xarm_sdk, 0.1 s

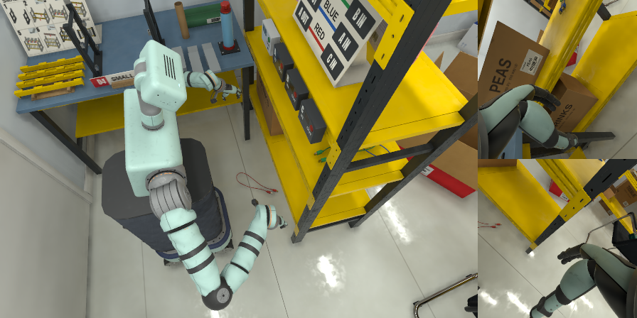R 393 -287 714, -33 0 -94, 94 1 -33, 81, tips 13 -11 103, 18 90 104, 4 89 105. L 380 373 792, 0 26 -97, -100 0 0, 55, tips 13 -5 104, 18 -73 105, 4 -73 105. Base. Camera 241 -586 1829, 8 50 -86, 97 -23 -5
right.set_servo_cartesian([393.4, -287.1, 713.9, -160.8, -0.1, 90.5])
right.set_gripper_position(850)
right.move_thumb(12.6, -10.6, 103.2)
right.move_index(17.7, 89.6, 103.8)
right.move_middle(3.8, 89.5, 105.4)
left.set_servo_cartesian([379.5, 372.8, 792.4, -180.0, 14.9, -89.7])
left.set_gripper_position(581)
left.move_thumb(12.7, -5.5, 104.2)
left.move_index(18.0, -73.2, 105.5)
left.move_middle(3.6, -73.1, 105.4)
base.move(0.0, 0.0, 0.0)

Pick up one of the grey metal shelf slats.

right.set_servo_cartesian([394.1, -285.5, 712.5, -160.8, -0.8, 91.0])
right.move_thumb(12.7, -10.6, 102.5)
right.move_index(18.2, 88.7, 103.6)
right.move_middle(3.9, 89.9, 105.3)
left.set_gripper_position(584)
left.move_thumb(12.8, -5.4, 104.2)
left.move_index(17.9, -73.4, 105.5)
left.move_middle(3.6, -73.3, 105.4)
base.move(0.0, -0.2, 0.0)
